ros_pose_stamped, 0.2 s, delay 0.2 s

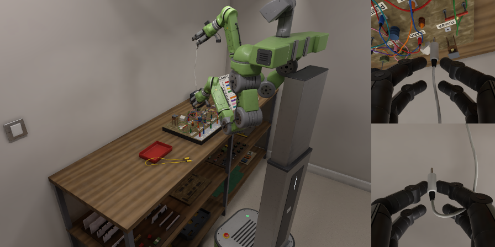R 582 0 631, 76 21 -62, -26 97 0, 4, tips 18 -11 146, 18 9 146, -18 21 146, -18 -18 146. L 552 36 224, 63 -7 -77, 20 98 8, 16, tips 19 16 147, 18 -16 147, -18 -16 147, -18 15 147. Base. Camera -562 1172 921, 65 -61 -47, -69 -73 0
right_pose: {position: {x: 0.5817, y: -0.0004, z: 0.6305}, orientation: {x: -0.117, y: 0.892, z: 0.059, w: 0.433}}
right_gripper: {position: 0.0042}
right_thumb: {thumb_x: 0.0184, thumb_y: -0.0110, thumb_z: 0.1457}
right_index: {index_x: 0.0184, index_y: 0.0092, index_z: 0.1457}
right_middle: {middle_x: -0.0184, middle_y: 0.0206, middle_z: 0.1463}
right_ring: {ring_x: -0.0184, ring_y: -0.0179, ring_z: 0.1462}
left_pose: {position: {x: 0.5521, y: 0.0356, z: 0.2244}, orientation: {x: 0.108, y: 0.935, z: 0.003, w: 0.339}}
left_gripper: {position: 0.0159}
left_thumb: {thumb_x: 0.0186, thumb_y: 0.0157, thumb_z: 0.1466}
left_index: {index_x: 0.0184, index_y: -0.0162, index_z: 0.1466}
left_middle: {middle_x: -0.0184, middle_y: -0.0162, middle_z: 0.1466}
left_ring: {ring_x: -0.0184, ring_y: 0.0152, ring_z: 0.1470}
base: {forward: 0.0000, left: 0.0000, turn_left: 0.000}

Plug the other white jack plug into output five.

right_pose: {position: {x: 0.5815, y: -0.0003, z: 0.6307}, orientation: {x: -0.117, y: 0.892, z: 0.058, w: 0.433}}
right_gripper: {position: 0.0000}
right_thumb: {thumb_x: 0.0184, thumb_y: 0.0119, thumb_z: 0.1329}
right_index: {index_x: 0.0184, index_y: -0.0237, index_z: 0.1247}
right_middle: {middle_x: -0.0184, middle_y: 0.0209, middle_z: 0.1464}
right_ring: {ring_x: -0.0184, ring_y: -0.0182, ring_z: 0.1463}
left_pose: {position: {x: 0.5520, y: 0.0355, z: 0.2245}, orientation: {x: 0.108, y: 0.935, z: 0.003, w: 0.339}}
left_gripper: {position: 0.0010}
left_thumb: {thumb_x: 0.0186, thumb_y: 0.0075, thumb_z: 0.1467}
left_index: {index_x: 0.0184, index_y: -0.0082, index_z: 0.1466}
left_middle: {middle_x: -0.0184, middle_y: -0.0083, middle_z: 0.1466}
left_ring: {ring_x: -0.0184, ring_y: 0.0056, ring_z: 0.1471}
base: {forward: 0.0001, left: -0.0001, turn_left: 0.000}
